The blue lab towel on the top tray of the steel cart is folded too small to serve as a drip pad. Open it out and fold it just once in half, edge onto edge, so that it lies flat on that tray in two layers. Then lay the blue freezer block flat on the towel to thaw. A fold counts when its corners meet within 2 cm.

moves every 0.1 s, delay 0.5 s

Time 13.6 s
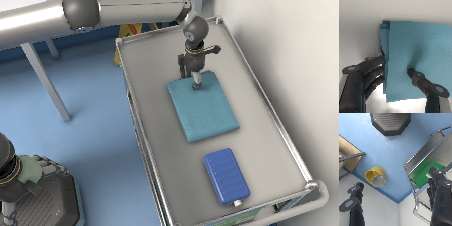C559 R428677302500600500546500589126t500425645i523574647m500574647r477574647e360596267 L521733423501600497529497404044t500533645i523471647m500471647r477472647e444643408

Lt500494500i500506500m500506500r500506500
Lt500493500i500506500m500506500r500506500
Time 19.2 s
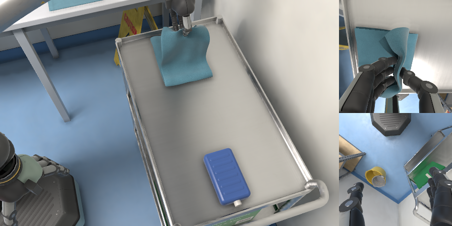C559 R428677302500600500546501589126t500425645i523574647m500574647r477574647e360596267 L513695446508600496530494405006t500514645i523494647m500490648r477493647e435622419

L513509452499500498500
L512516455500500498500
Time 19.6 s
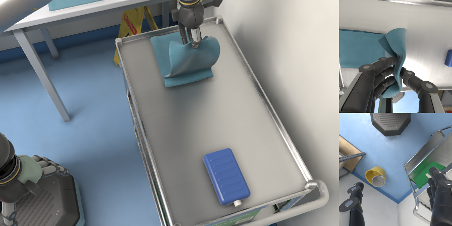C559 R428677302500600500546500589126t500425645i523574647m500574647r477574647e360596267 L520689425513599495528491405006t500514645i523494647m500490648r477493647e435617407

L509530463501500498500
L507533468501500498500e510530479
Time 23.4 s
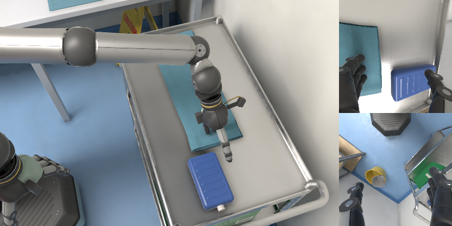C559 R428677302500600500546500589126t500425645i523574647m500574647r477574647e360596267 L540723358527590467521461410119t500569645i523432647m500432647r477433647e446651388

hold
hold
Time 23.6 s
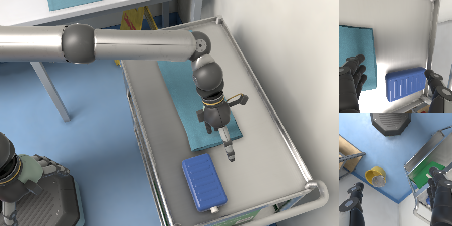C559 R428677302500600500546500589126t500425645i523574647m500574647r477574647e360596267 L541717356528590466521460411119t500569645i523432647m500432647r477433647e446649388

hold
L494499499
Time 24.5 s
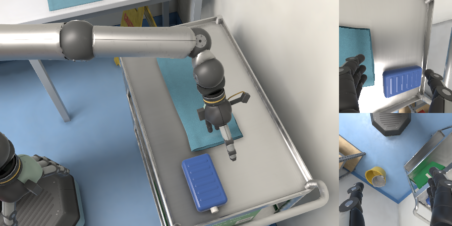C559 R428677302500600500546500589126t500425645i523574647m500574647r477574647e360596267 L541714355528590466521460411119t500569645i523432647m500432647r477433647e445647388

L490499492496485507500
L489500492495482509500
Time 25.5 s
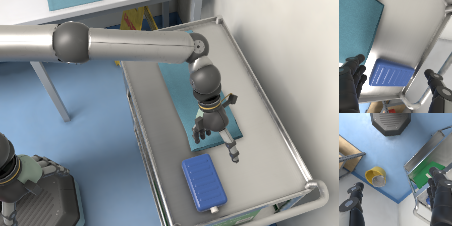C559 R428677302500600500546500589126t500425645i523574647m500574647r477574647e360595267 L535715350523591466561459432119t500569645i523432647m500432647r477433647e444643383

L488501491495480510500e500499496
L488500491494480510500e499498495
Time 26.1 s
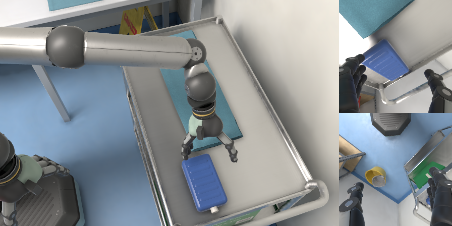C559 R428677302500600500546500589126t500425645i523574647m500574647r477574647e360595267 L530716344518591463593471475119t500569645i523432647m500432647r477433647e443641377

L492500493496486507500
L494499496497490505500
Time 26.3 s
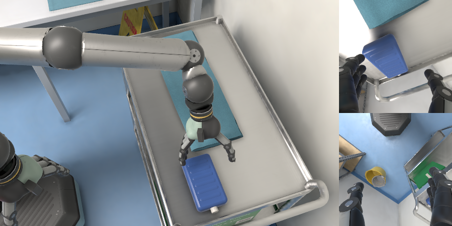C559 R428677302500600500546500589126t500425645i523574647m500574647r477574647e360596267 L527716342517590461597478491119t500569645i523432647m500432647r477433647e442639375

L495499498498495503500
hold
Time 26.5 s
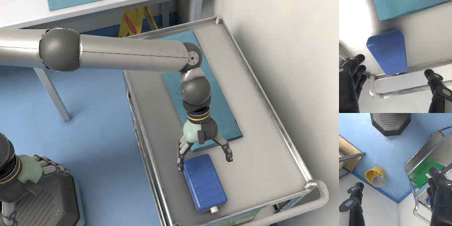C559 R428677302500600500546500589126t500425645i523574647m500574647r477574647e360595267 L526717340516590459599485507119t500569645i523432647m500432647r477433647e441638373

hold
L498499499
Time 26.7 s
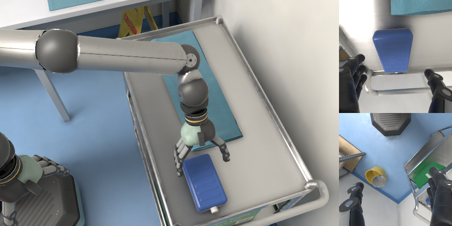C559 R428677302500600500546500589126t500425645i523574647m500574647r477574647e360596267 L524717339516589458598492521119t500569645i523432647m500432647r477433647e440637371

L498501499
L499510496500499500500e502515497
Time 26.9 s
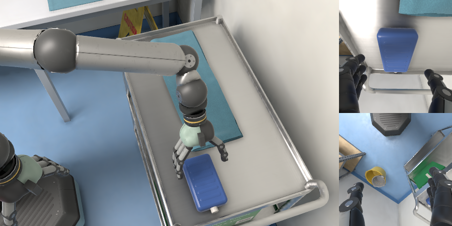C559 R428677302500600500546500589126t500425645i523574647m500574647r477574647e360596267 L523717338516589457596496527119t500569645i523432647m500432647r477433647e440636370

L500519492500498500500e503522494
L500524491501498500500e504524495
L500523494e504524498
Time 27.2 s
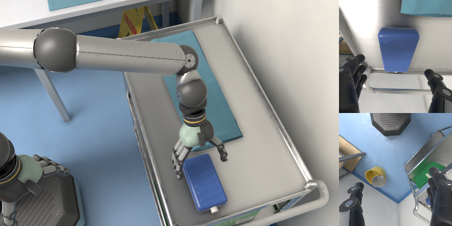C559 R428677302500600500546500589126t500425645i523574647m500574647r477574647e360596267 L523717338515589457596497527119t500569645i523432647m500432647r477433647e440636371

L498520496e504522500
L498516497e503519501
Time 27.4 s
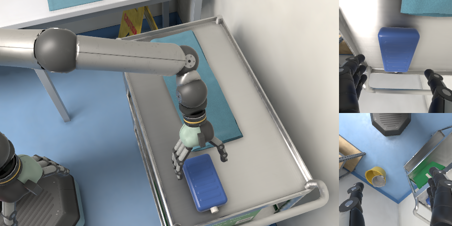C559 R428677302500600500546500589126t500425645i523574647m500574647r477574647e360596267 L523717338515589457596497527119t500569645i523432647m500432647r477433647e440636371

L498509498
hold
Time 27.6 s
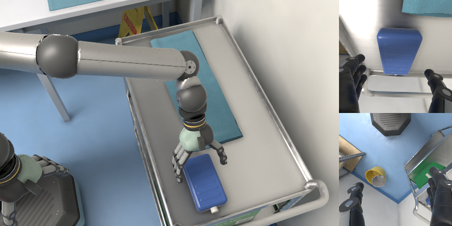C559 R428677302500600500546500589126t500425645i523574647m500574647r477574647e360595267 L523722336516589457596497529119t500569645i523432647m500432647r477433647e440640369

hold
hold
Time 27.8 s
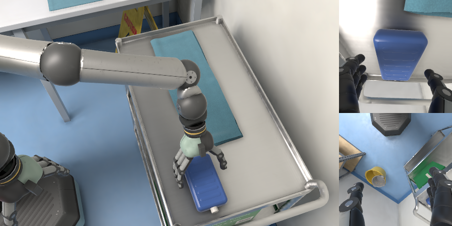C559 R428677302500600500546500589126t500425645i523574647m500574647r477574647e360595267 L524727335516589458595496530119t500569645i523432647m500432647r477433647e441645368

hold
hold
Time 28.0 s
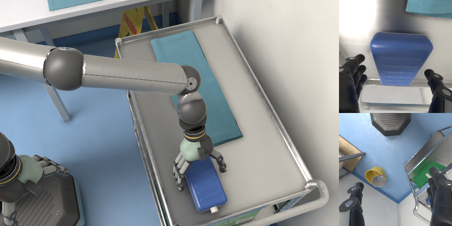C559 R428677302500600500546500589126t500425645i523574647m500574647r477574647e360595267 L524731334516589458595496530119t500569645i523432647m500432647r477433647e441648367

L499498501
L500498501
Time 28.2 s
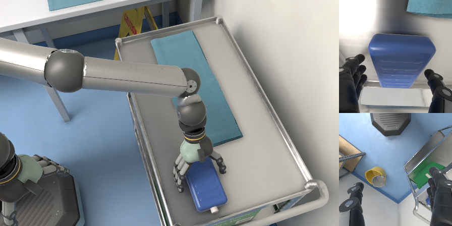C559 R428677302500600500546500589126t500425645i523574647m500574647r477574647e360595267 L524732334517589458595496530119t500569645i523432647m500432647r477433647e441649367

hold
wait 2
Lt500497500i500503500m500503500r500502500
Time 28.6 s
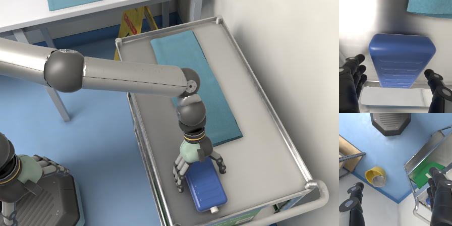C559 R428677302500600500546500589126t500425645i523574647m500574647r477574647e360595267 L524732334517589458595496530119t500569645i523432647m500432647r477433647e441649367

Lt500493500i500507500m500507500r500506500
Lt500490500i500510500m500510500r500509500
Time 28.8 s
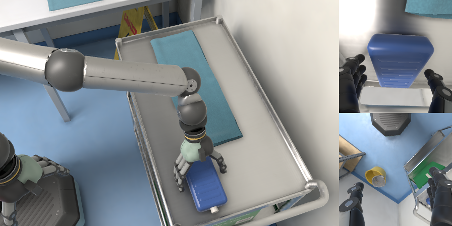C559 R428677302500600500546500589126t500425645i523574647m500574647r477574647e360596267 L525732334517589458595496530119t500569645i523432647m500432647r477433647e441649368

Lt500490500i500510500m500511500r500510500
Lt500492500i500511500m500511500r500511500
Lt500494500i500511500m500511500r500511500
Lt500495500i500512500m500511500r500511500
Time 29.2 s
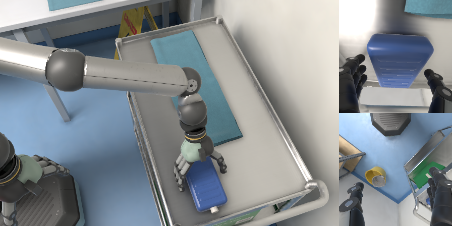C559 R428677302500600500546500589126t500425645i523574647m500574647r477574647e360596267 L525732334517589458595496530117t500568645i523434647m500434647r477434647e441650368

Lt500507500i500510500m500505500r500511500
Lt500501500i500501500m500501500r500500499
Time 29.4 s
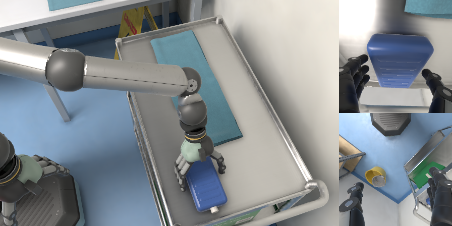C559 R428677302500600500546500589126t500425645i523574647m500574647r477574647e360596267 L525732334517589458595496530104t500562645i523440647m500440647r477440647e441650368

Lt500488501i500504500m500505500r500502500
Lt500474500i500510500m500511500r500506500
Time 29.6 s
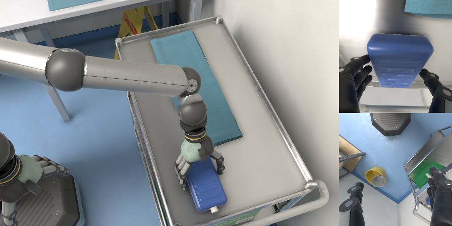C559 R428677302500600500546500589126t500425645i523574647m500574647r477574647e360596267 L525732334517589458595496530094t500558645i523446647m500447647r477446647e441650368

Lt500471500i500513500m500513500r500510500
L497496500t500472499i500520499m500520499r500515499
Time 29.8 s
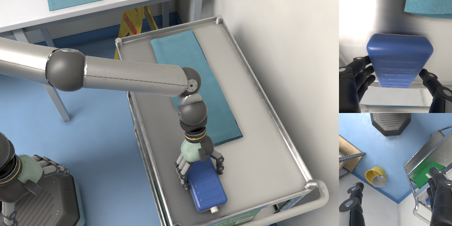C559 R428677302500600500546500589126t500425645i523574647m500574647r477574647e360596267 L525732334517589458595496530088t500557645i523451647m500451647r477452647e441650368

L496488501t500469497i500521498m500520498
L496480504m500520498
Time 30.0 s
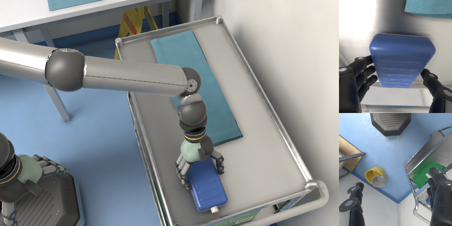C559 R428677302500600500546500589126t500425645i523574647m500574647r477574647e360596267 L525732334517589458595496530091t500561645i523453647m500452647r477454647e441649368

L495474508r500511499
L494475511t500469497m500520498r500506499
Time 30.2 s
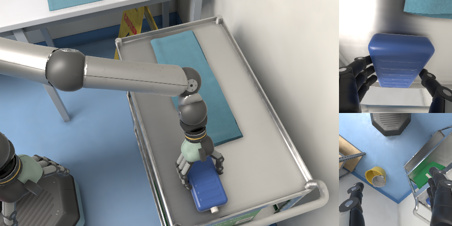C559 R428677302500600500546500589126t500425645i523574647m500574647r477574647e360596267 L525732334517589458595496530086t500556645i523452647m500452647r477455647e441649368

L494479511
L494486509
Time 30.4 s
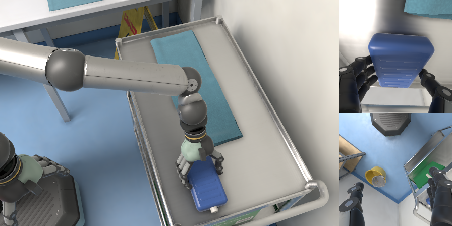C559 R428677302500600500546500589126t500425645i523574647m500574647r477574647e360596267 L525731334516589458595496530085t500556646i523453647m500453647r477457647e441649368

L497492505
L498496501
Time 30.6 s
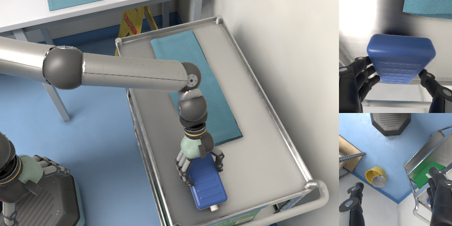C559 R428677302499600500546500589126t500425645i523574647m500574647r477574647e360596267 L524727335517589458595496530084t500556645i523453647m500454647r477461647e441646367

hold
L497498499499500500500
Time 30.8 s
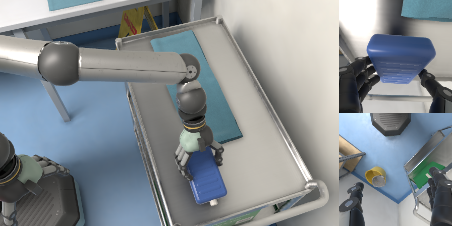C559 R428677302500600500546500589126t500425645i523574647m500574647r477574647e360595267 L523722338517589458595496530084t500555645i523453647m500453647r477461647e440643367

L497497505
L497497516
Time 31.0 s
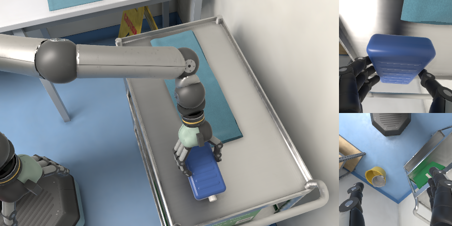C559 R428677302500600500546500589126t500425645i523574647m500574647r477574647e360595267 L523720340517589458595496530084t500555645i523453647m500453647r477461646e439640367

L498496529
L498497541
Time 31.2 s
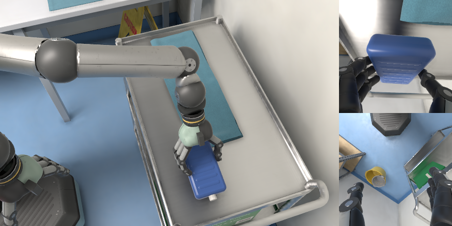C559 R428677302500600500546500589126t500425645i523574647m500574647r477574647e360595267 L523720340516589458595496529084t500555645i523453647m500453647r477461646e439640367

L498496548
L497496549e505497528
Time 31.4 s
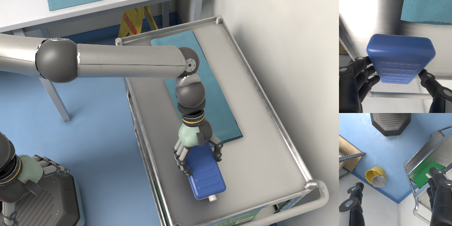C559 R428677302500600500546500589126t500425645i523574647m500574647r477574647e360595267 L523720340516589457595497529084t500555645i523453647m500453647r477461646e439640367

L497496551500499499500e506496531
L497497551e505497535
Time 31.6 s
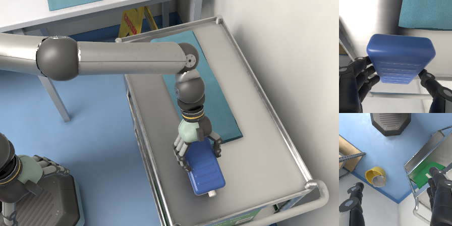C559 R428677302500600500546500589126t500425645i523574647m500574647r477574647e360595267 L523720344516589457596497529084t500555645i523453647m500453647r477461646e440640368

L497496550e505499539
L497496550e504503541
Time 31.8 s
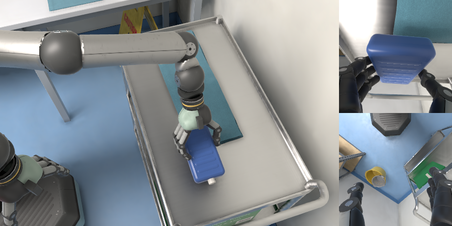C559 R428677302500600500546500589126t500425645i523574647m500574647r477574647e360595267 L523720354516589457596497529084t500555645i523453647m500453647r477461646e441639372

L497496550e502503543
L497497550e500506544
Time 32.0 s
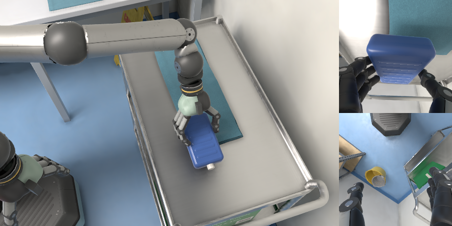C559 R428677302500600500546500589126t500425645i523574647m500574647r477574647e360596267 L523720366516589457595497530084t500555645i523453647m500453647r477461646e442638378

L497497550e499512546
L497497550e495514549
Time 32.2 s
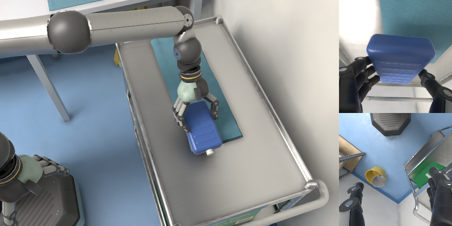C559 R428677302500600500546500589126t500425645i523574647m500574647r477574647e360596267 L523719377517589457595496530084t500555645i523453647m500453647r477461646e443637385

L496500546e493515546
L495506538e493515536
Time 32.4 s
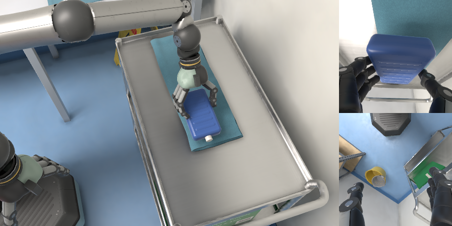C559 R428677302500600500546500589126t500425645i523574647m500574647r477574647e360596267 L522719388517589457595497530084t500555645i523453647m500453647r477461646e444637393

L493512527500500499500e496516523
L493515518e498517514
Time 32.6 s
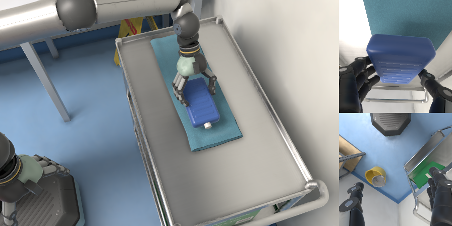C559 R428677302500600500546500589126t500425645i523574647m500574647r477574647e360595267 L522719400517589457595497530084t500555645i523453647m500453647r477461646e443637403

L494515510e499516509
L496512504e499511507
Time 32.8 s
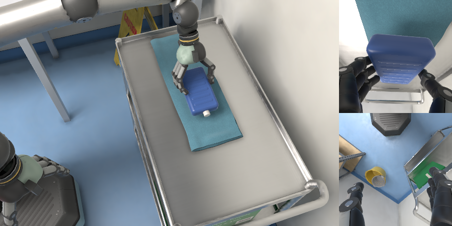C559 R428677302500600500546500589126t500425645i523574647m500574647r477574647e360596267 L522719411517589458595497530084t500555645i523453647m500453647r477461646e443639413

L496507501
L497502500
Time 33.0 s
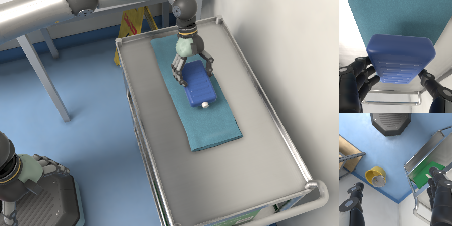C559 R428677302500600500546500589126t500425645i523574647m500574647r477574647e360595267 L522721418517589457595497530084t500555645i523453647m500453647r477461646e441642421

L497499499501500500500
L497499499
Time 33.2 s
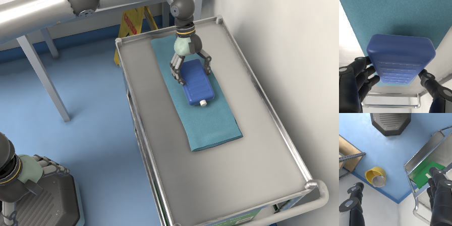C559 R428677302500600500546500589126t500425645i523574647m500574647r477574647e360596266 L521726422517589457595496530084t500555645i523453647m500453647r477461646e441645424

hold
L497500499t500483500i500512499m500511499r500504500
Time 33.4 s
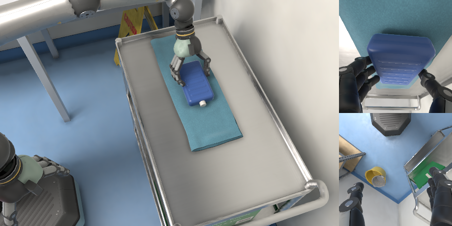C559 R428677302500600500546500589126t500425645i523574647m500574647r477574647e360596267 L521728423517589457595497530084t500555645i523453647m500453647r477460646e441647426

Lt500498500i500501500m500501500r500501500
Lt500501500i500499500m500499500r500499500
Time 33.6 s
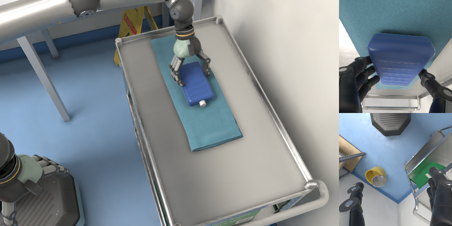C559 R428677302500600500546500589126t500425645i523574647m500574647r477574647e360596267 L521729423517589457595496530084t500555645i523453647m500453647r477460646e440648426

hold
Lt500501500i500499500m500499500r500498500
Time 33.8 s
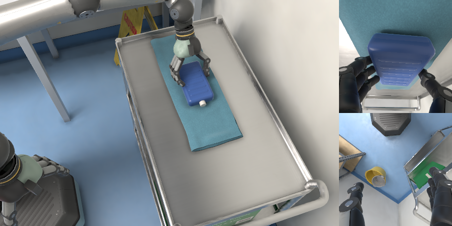C559 R428677302500600500546500589126t500425645i523574647m500574647r477574647e360596267 L520729423517589457595496530084t500555645i523453647m500453647r477460646e440647426

Li500499500m500498500r500497500
Lt500504500i500495500m500495500r500494500
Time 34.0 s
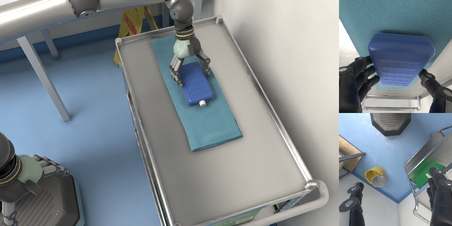C559 R428677302500600500546500589126t500425645i523574647m500574647r477574647e360596267 L520729423517589457595497530085t500556645i523453647m500453647r477461646e440648426

Lt500506500i500492500m500492500r500485501
Lt500507500i500489500m500490500r500481500
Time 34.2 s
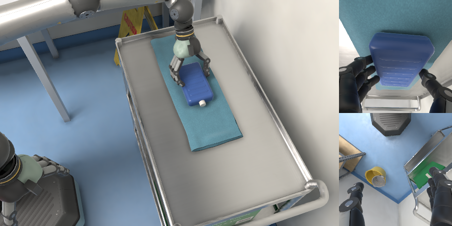C559 R428677302500600500546500589126t500425645i523574647m500574647r477574647e360596267 L520729423517589457595497530087t500557644i523452647m500452647r477460646e441648426

L498498499t500507500i500490500m500490500r500481500
Lt500503501r500490500
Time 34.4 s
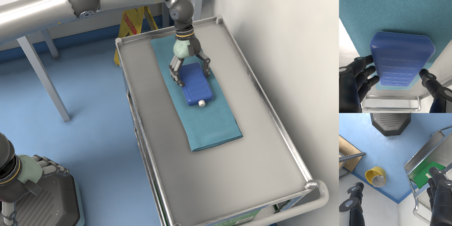C559 R428677302500600500546500589126t500425645i523574647m500574647r477574647e360596267 L520729423517589457595497530088t500558644i523451647m500452647r477460646e441648426

Lt500500501
Lt500498500
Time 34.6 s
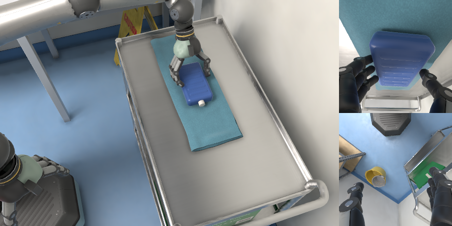C559 R428677302500600500546500589126t500425645i523574647m500574647r477574647e360596267 L520729423517589458595497530092t500560645i523449647m500450647r477457646e441648426

hold
L497494499r500501500
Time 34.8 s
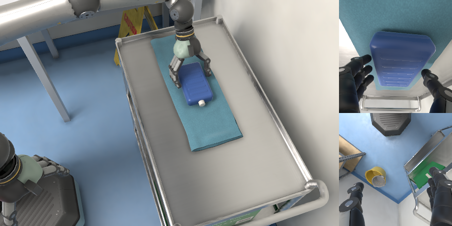C559 R428677302500600500546500589126t500425645i523574647m500574647r477574647e360596267 L520729423517589458595496530103t500564645i523443647m500443647r477444646e441648425

L497483499
L497472498
